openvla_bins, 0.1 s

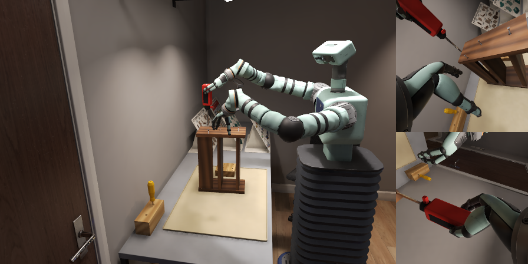R 50 -209 1448, -73 42 54, -46 28 -84, 37, tips 13 14 104, 18 63 106, 4 64 105. L 115 -7 1356, 1 94 35, 61 27 -74, 81, tips 12 11 103, 18 -87 105, 4 -90 106. Base. Camera 821, -4 -95 -31

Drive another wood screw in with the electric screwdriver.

128 128 128 128 128 128 70 128 128 128 128 128 128 128 128 128 128 128 128 128 128 128 255 128 128 128 128 128 128 128 128 128 128 128 128
